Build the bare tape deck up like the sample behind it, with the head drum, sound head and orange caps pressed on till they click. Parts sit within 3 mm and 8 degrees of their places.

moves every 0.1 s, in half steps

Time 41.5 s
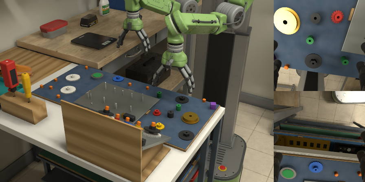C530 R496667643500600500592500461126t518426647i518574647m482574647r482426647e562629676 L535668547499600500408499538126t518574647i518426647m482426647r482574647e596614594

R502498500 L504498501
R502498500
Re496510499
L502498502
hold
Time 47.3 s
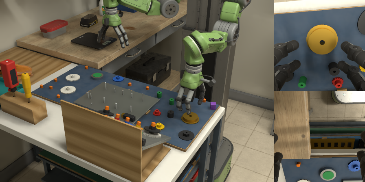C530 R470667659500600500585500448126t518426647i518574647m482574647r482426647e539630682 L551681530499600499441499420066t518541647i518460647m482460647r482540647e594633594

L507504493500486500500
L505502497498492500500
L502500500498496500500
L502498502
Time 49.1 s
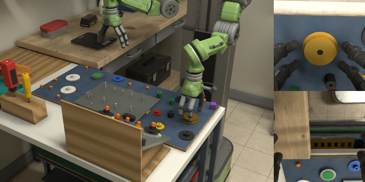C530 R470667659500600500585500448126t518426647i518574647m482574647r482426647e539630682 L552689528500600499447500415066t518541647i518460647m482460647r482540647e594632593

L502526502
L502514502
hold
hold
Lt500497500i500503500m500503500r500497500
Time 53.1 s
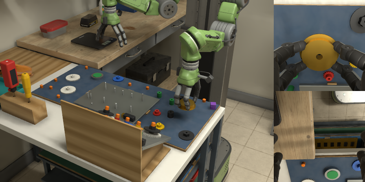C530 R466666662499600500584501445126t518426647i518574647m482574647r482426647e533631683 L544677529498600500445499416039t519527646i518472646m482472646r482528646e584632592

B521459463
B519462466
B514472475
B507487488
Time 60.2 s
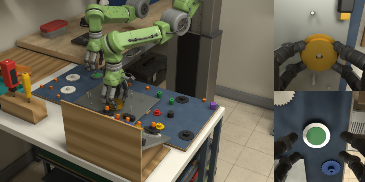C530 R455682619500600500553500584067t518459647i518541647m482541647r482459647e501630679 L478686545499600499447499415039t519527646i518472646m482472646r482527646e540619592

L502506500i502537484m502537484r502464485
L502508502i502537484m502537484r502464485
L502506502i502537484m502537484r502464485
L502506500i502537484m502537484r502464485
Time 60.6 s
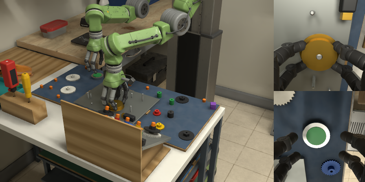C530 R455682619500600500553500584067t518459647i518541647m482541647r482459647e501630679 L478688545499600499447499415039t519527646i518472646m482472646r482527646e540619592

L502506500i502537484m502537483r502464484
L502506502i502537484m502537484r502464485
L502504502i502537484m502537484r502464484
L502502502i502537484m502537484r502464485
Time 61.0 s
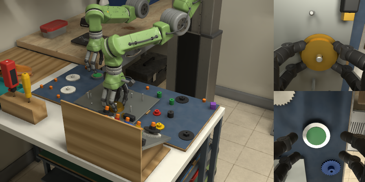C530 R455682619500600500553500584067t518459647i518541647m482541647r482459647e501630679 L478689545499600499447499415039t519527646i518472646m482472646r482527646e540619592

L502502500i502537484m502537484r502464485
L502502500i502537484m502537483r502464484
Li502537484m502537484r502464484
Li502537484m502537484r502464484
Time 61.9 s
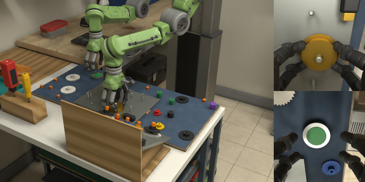C530 R455682619500600500553500584067t518459647i518541647m482541647r482459647e501630679 L478690545499600500447499415039t519527646i518472646m482472646r482527646e540618592

L502496502i502537484m502537484r502464484
Li502537484m502537484r502464484
Li502537485m502537484r502464485
R502500500 Lt499481494i502527491m502527491r502474491
R500504500 L502496502t500494498i501508498m501508498r501492498
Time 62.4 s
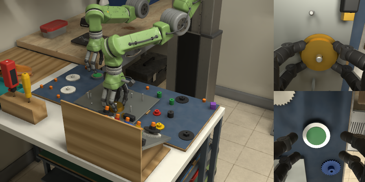C530 R455682619500600500554500584067t518459647i518541647m482541647r482459647e501630679 L478689545499600499447499415039t519527646i518472646m482472646r482527646e540619592

R496510497 Lt500501500i500499500m500499500r500501500
R495518495 Lt500501500m500499500r500501500
R496524497 L502496502t500502500i500499500m500499500r500501500
R498526500 L502486502t500502500i500499500m500499500r500502500
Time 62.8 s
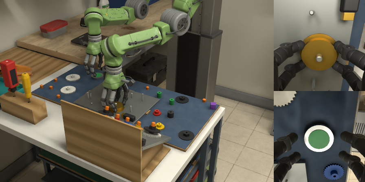C530 R454686618500600500553500584067t518459647i518541647m482541647r482459647e501631678 L478689545499600499447499415044t519530646i518469646m482470646r482530646e540619592

R500526502498500500500 L502474502t499506500i500495500m500494500r500506500
R502522502 L508458501t499509500i500491500m500491500r500509500
R502516500 L519450497i500493500
R504508501 L544462491m500496500
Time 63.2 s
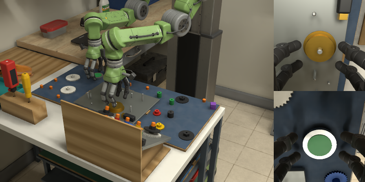C530 R453691618501600500553500584067t518459647i518541647m482541647r482459647e501632678 L479681545498600499447498415060t518538646i518462646m482462647r482537646e542620592

L567480489
R502498500 L581494487
L585498486
L586500484
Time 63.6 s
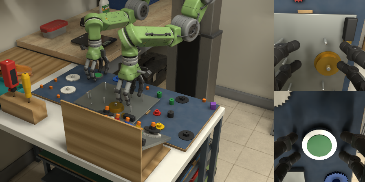C530 R454691617500600500554500584067t518459647i518541647m482541647r482459647e501632678 L495678542498600499447498415062t518539646i518461646m482461646r482539646e552627595

L584500481
L582502481
L580502483
L582504485
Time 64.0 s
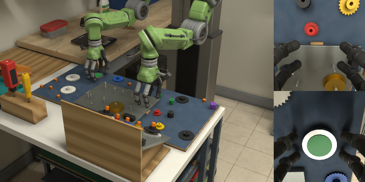C530 R454691617500600500554500584067t518459647i518541647m482541647r482459647e501632678 L511679538498600499447498415062t518539646i518461646m482461646r482539646e562632597

L579502487
L571502487
L560502490
L542500493
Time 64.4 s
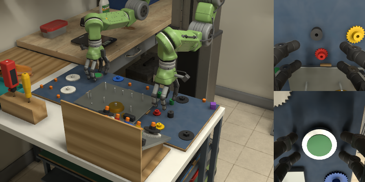C530 R454691617500600500554500584067t518459647i518541647m482541647r482459647e501632678 L529679535498600499447498415062t518539646i518461646m482461646r482539646e569635599

L525500496
L510500500
hold
hold
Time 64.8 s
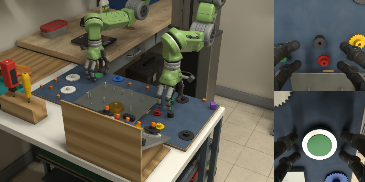C530 R454691617500600500554500584067t518459647i518541647m482541647r482459647e501632678 L532680534499600499447499415062t518539646i518461646m482461646r482539646e570635599

hold
L502498500
hold
R502502502
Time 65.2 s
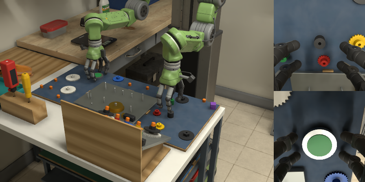C530 R454691617500600500553500584067t518459647i518541647m482541647r482459647e501632678 L532680534499600499447499415062t518539646i518461646m482461646r482539646e570635599

R502504502
hold
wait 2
R502500502
R502502502
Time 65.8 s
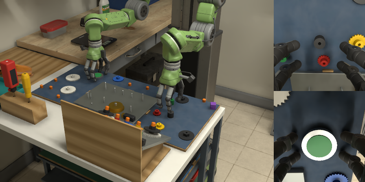C530 R454692617500600500553500584067t518459647i518541647m482541647r482459647e501632678 L532680534499600499447499415062t518539646i518461646m482461646r482539646e570635599

R502502502
R500502502
R500504502
R502498502
R502496502
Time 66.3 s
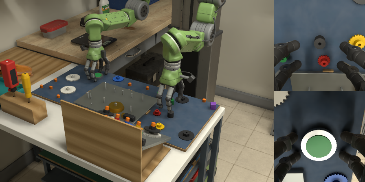C530 R454692618500600500554500584067t518459647i518541647m482541647r482459647e501632678 L532680534499600499447499415062t518539646i518461646m482461646r482539646e570635599

hold
hold
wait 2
Rt500503500i500497500m500497500r500503500
R500496502t500505500i500495500m500495500r500505500
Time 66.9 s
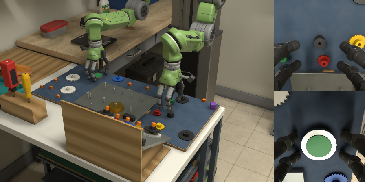C530 R454692618500600500553500584064t518460647i518540647m482540647r482460647e501632678 L532680534499600499447499415062t518539646i518461646m482461646r482539646e570635599

Rt500505500
Rt500505500i500495500m500495500r500505500
Rt500505500i500495500m500495500r500505500
Rt500505500i500495500m500495500r500505500
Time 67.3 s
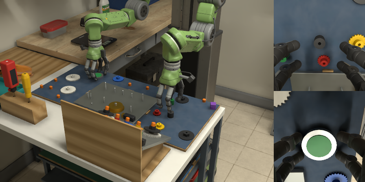C530 R454692618500600500554500584052t518467647i518534647m482534647r482466647e501632678 L532680534499600499447499415062t518539646i518461646m482461646r482539646e570635599

Rt500506500i500495500m500495500r500505500
Rt500506500i500495500m500495500r500505500
Rt500501500i500494500m500494500r500506500
Ri500499500m500494500r500506500
Rt500503499i500498499m500498499r500502499
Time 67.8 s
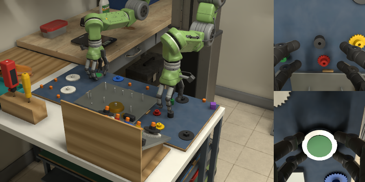C530 R454691618500600500554500584046t518469647i518531647m482530647r482471647e501632678 L532680534499600499447499415062t518539646i518461646m482461646r482539646e570635599

R502500500t500515496i500482495m500483495r500517495
Rt500525492i500468488m500469488r500532488
Rt500529488i500460482m500460482r500539482
hold
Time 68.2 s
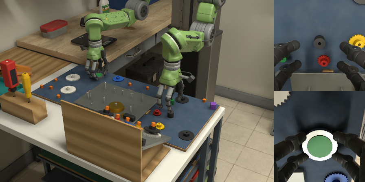C530 R454692617500600500553500584040t519473646i518529646m482528646r482474646e501632678 L532680534499600499447499415062t518539646i518461646m482461646r482539646e570635599

R502496502t499527489r500537483
R502492502
R500488502
R500478502
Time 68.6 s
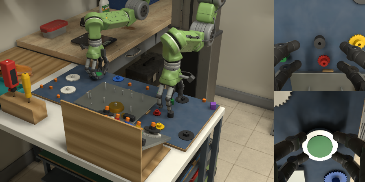C530 R454690618500600500553500585039t519474646i518529646m482528646r482474646e501632678 L532680534499600499447499415062t518539646i518461646m482461646r482539646e570635599

R502470502
R502462502
R502454498
R505454485
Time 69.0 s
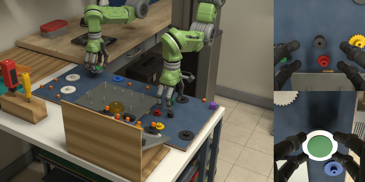C530 R454681617500600499554501584039t519474646i518529646m482528646r482474646e501630678 L532680534499600499447499415062t518539646i518461646m482461646r482539646e570635599

R511460471
R517476456
R519492444
R520498440
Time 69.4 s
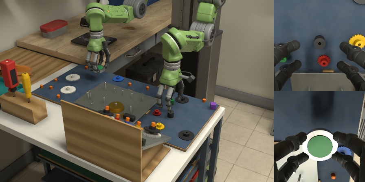C530 R458677606500600500553500585039t519474646i518529646m482528646r482474646e498628672 L532680534499600499447499415062t518539646i518461646m482461646r482539646e570635599

R518498440
R520498442
R524498441
R524498441
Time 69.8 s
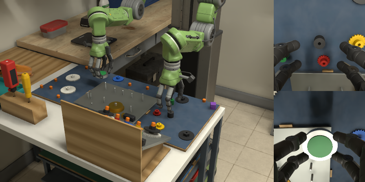C530 R462677593500600500553500584039t519474646i518529646m482528646r482474646e496626662 L532680534499600499447499415062t518539646i518461646m482461646r482539646e570635599

R524498443
R522498441
R522498439
R522496441
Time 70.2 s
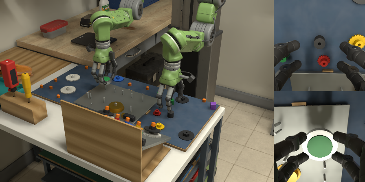C530 R467678579500600500554499584039t519474646i518529646m482528646r482474646e494623652 L532680534499600499447499415062t518539646i518461646m482461646r482539646e570635599

R522496443
R522496443
R521496445
R522496443
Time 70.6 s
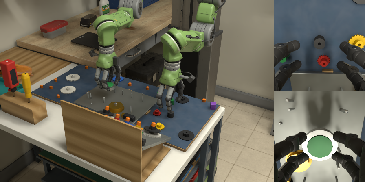C530 R472677566500600501554499584039t519474646i518529646m482528646r482474646e494618641 L532680534499600499447499415062t518539646i518461646m482461646r482539646e570635599

R524496443
R523496445
R521498447
R516504452
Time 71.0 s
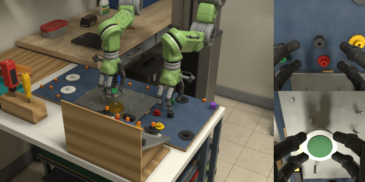C530 R477678553500600501554499584039t519474646i518529646m482528646r482474646e494611629 L532680534499600499447499415062t518539646i518461646m482461646r482539646e570635599

R515508460
R511508467
R506506477
R504504487
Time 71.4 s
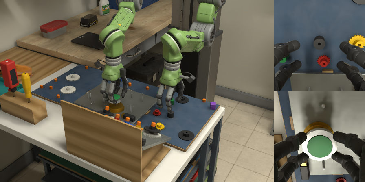C530 R479680546500600500554499584039t519474646i518529646m482528646r482474646e494602620 L532680534499600499447499415062t518539646i518461646m482461646r482539646e570635599

R503502494i501461483m501461483r501536484
R500500500i501461483m501461483r501536484
R500498502i501461483m501461483r501536484
Ri501461483m501462483r501536484
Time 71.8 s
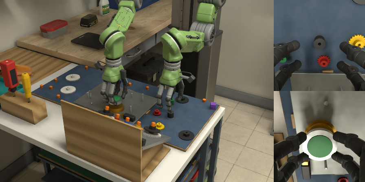C530 R479680544500600500554500584039t519474646i518529646m482528646r482474646e494600618 L532680534499600499447499415062t518539646i518461646m482461646r482539646e570635599

Ri501461483m501462483r501536484
Ri501461483m501462483r501536484
Ri501461483m501461483r501536484
R499496506i502461483m502461482r502536483
Ri502461483m502462483r502536484
Ri502461483m502462483r502536484
Ri502461483m502462483r502536484
Ri502461483m502461483r502536484
Ri502461483m502461483r502536484
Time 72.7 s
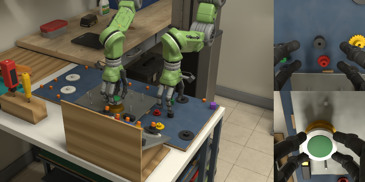C530 R479680545500600500553500584039t519474646i518529646m482528646r482474646e494600619 L532680534499600499447499415062t518539646i518461646m482461646r482539646e570635599

R501498506i502461483m502462483r502536484
R503500509i502461483m502462483r502536484
R503502509i502461483m502462483r502536484
R501502506i502461483m502461482r502536484
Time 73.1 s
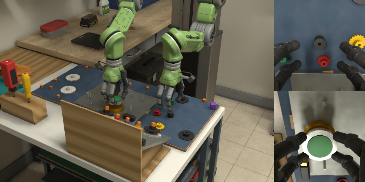C530 R479681545500600500553500584039t519474646i518529646m482528646r482474646e494601619 L532680534499600499447499415062t518539646i518461646m482461646r482539646e570635599

R501504506i502461483m502461482r502536484
R501504504i502461483m502462483r502536484
R501504504i502461483m502462483r502536484
R501504504i502461483m502462483r502536484
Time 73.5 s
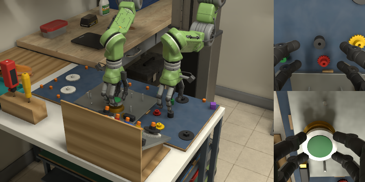C530 R479683545500600500553500585039t519474646i518529646m482528646r482474646e494601619 L532680534499600499447499415062t518539646i518461646m482461646r482539646e570635599

R501504506i502461483m502461482r502536484
R499502504i502461483m502461482r502536484
R499504506i502461483m502461482r502536484
R501504506i502461483m502462483r502536484
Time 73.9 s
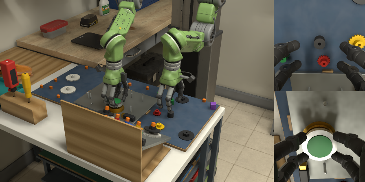C530 R479684545500600500554500584039t519474646i518529646m482528646r482474646e494600618 L532680534499600499447499415062t518539646i518461646m482461646r482539646e570635599

R501502506i502461483m502462482r502536483
R501502506i502461483m502461482r502536483
R501502506i502461483m502462483r502536484
R501502506i502461483m502462483r502536484
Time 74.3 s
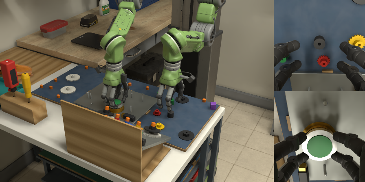C530 R479685545500600500553500585039t519474646i518529646m482528646r482474646e494600618 L532680534499600499447499415062t518539646i518461646m482461646r482539646e570635599

R501502506i502461483m502462483r502536484
R501504506i502461483m502462483r502536484
Rt498526490i502461483m502462483r502536484
R499496504i502461483m502462482r502536483
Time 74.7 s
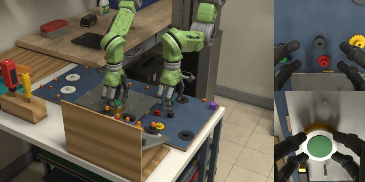C530 R479686545500600500554500584039t519473646i518529646m482528646r482474646e494598617 L532680534499600499447499415062t518539646i518461646m482461646r482539646e570635599

R501494506i502461483m502462482r503537483
R501494506i503461483m503462483r503536484
Ri503461483m503462483r503536484
Ri503461483m503462483r503536484
